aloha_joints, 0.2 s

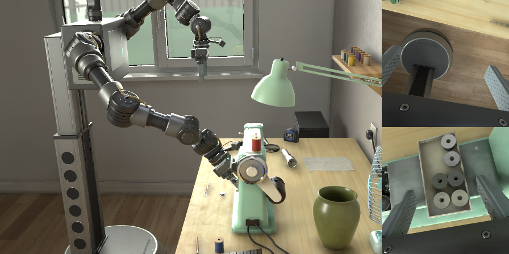R joints 49 46 -66 62 -28 -19 81, 693 -470 94, 64 0 -77, 0 -100 0, 78. L joints 128 -19 -130 76 -44 47 -169, 521 -81 413, 0 0 -100, 0 -100 0, 110. Torso joints 830. Camera 732 -1972 791, -14 94 -30, 99 13 -5
[2.237, -0.325, -2.265, 1.329, -0.768, 0.812, -2.943, 1.00, 0.858, 0.810, -1.144, 1.081, -0.485, -0.334, 1.420, 0.71, 0.830]

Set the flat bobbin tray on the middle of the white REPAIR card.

[2.237, -0.325, -2.265, 1.330, -0.768, 0.811, -2.943, 1.00, 0.858, 0.810, -1.144, 1.080, -0.485, -0.332, 1.419, 0.40, 0.830]
